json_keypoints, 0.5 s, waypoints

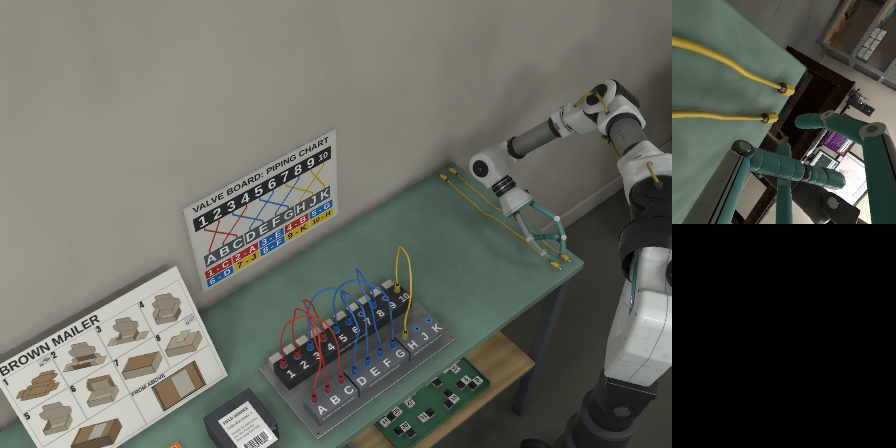R 175 -438 34, -75 47 -47, -40 25 88, 50, tips 0 54 154, 18 10 199, -17 10 200. Base. Camera 272 938 1565, 23 -63 -74, -95 -32 -2
{"arm": {"points": [264.3, -493.6, 90.6, 188.6, -446.4, 3.1, 160.6, -429.0, 64.5], "thumb": [0.0, 53.6, 154.1], "index": [17.6, 10.3, 199.3], "middle": [-16.9, 10.1, 199.8]}, "base": [0.0, 0.0, 0.000]}

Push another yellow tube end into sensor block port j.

{"arm": {"points": [263.8, -494.7, 81.9, 188.9, -446.7, -5.9, 160.9, -429.1, 55.1], "thumb": [0.0, 53.6, 154.2], "index": [17.6, 10.6, 199.5], "middle": [-16.9, 9.9, 199.8]}, "base": [0.0, 0.1, 0.000]}
